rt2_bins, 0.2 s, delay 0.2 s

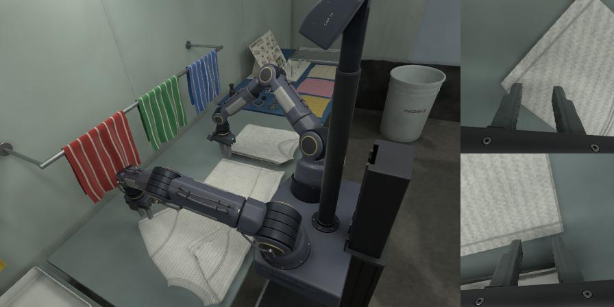R 551 -311 879, 0 0 -100, 99 -14 0, 34. L 662 183 877, 0 0 -100, -99 -10 0, 34. Base. Camera -115 640 1772, 44 -65 -61, -87 -48 -11

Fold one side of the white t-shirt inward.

0 130 128 117 128 128 135 177 131 128 118 128 127 123 177 128 128 128
